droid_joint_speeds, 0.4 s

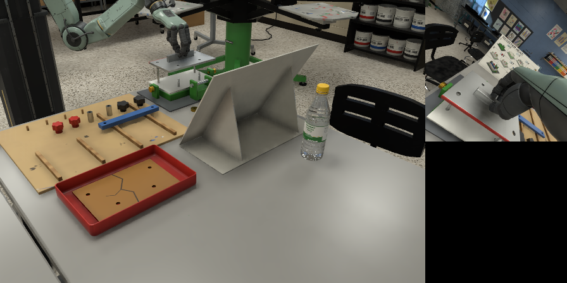R joints -34 14 114 -33 -90 33, 601 222 1057, 19 -6 -98, 96 -19 20, 6, tips 20 45 148, 30 70 150, 7 70 150, -13 52 67. Torso joints 750. Base. Camera 1517 -847 1502, -50 70 -51, 81 59 1

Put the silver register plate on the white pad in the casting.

[0.00, -0.04, -0.05, 0.00, 0.07, 0.05, 1.00, 0.000, 0.000, 0.000, 0.000, 0.000, 0.000, 0.000, 0.000, 0.000, 0.000, 0.000, 0.000, 0.000, 0.000, 0.000, 0.000]
